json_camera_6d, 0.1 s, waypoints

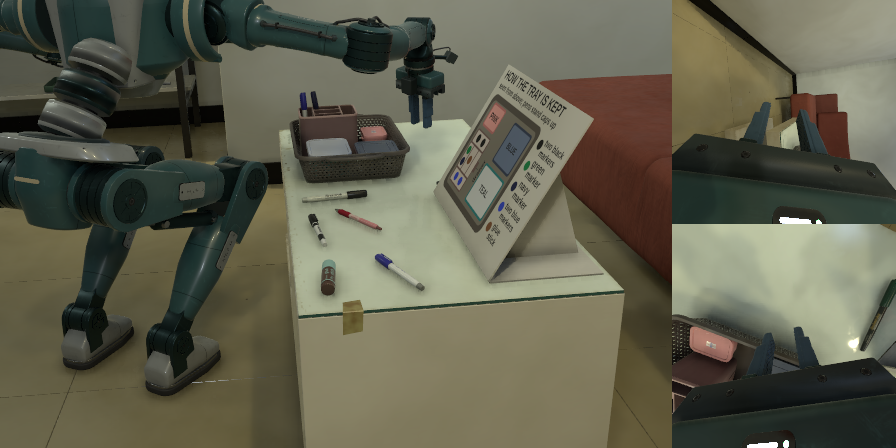R 197 -240 1825, 9 86 50, 65 33 -69, 28. L -565 -448 2192, 83 6 55, 42 -72 -55, 38. Base. Camera 988, -4 -92 -38
{"right": {"position": [0.197, -0.240, 1.825], "rotation": [0.758, -0.379, 0.530, 0.646, 0.330, -0.688], "gripper": 0.028}, "left": {"position": [-0.565, -0.448, 2.192], "rotation": [-0.365, -0.690, 0.626, 0.422, -0.721, -0.549], "gripper": 0.038}, "base": [0.000, 0.000, 0.000]}

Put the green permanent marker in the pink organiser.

{"right": {"position": [0.221, -0.225, 1.807], "rotation": [0.795, -0.316, 0.519, 0.602, 0.297, -0.741], "gripper": 0.029}, "left": {"position": [-0.565, -0.447, 2.192], "rotation": [-0.361, -0.693, 0.624, 0.430, -0.718, -0.547], "gripper": 0.038}, "base": [0.000, 0.000, 0.000]}
